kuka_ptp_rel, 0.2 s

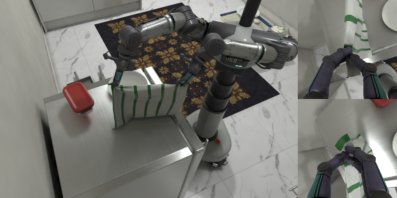R joints 134 5 -48 54 40 -61 120, 468 -386 261, 46 -18 -87, -86 -34 -39, 0, tips 0 -3 96, 8 2 97, -8 -2 95. L joints 119 -13 91 58 97 67 -88, 384 -170 261, 44 -43 -79, -89 -34 -31, 0, tips 0 2 96, 8 2 97, -8 -5 97. Torso joints 304. Camera 934 -80 860, -58 -22 -79, -36 93 0

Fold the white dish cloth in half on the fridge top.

R: PTP_REL {A1 -2.13, A2 0.63, A3 3.21, A4 -0.21, A5 3.43, A6 5.31, A7 0.53}
L: PTP_REL {A1 -1.46, A2 0.21, A3 -3.27, A4 -0.66, A5 -3.45, A6 -2.01, A7 -2.06}
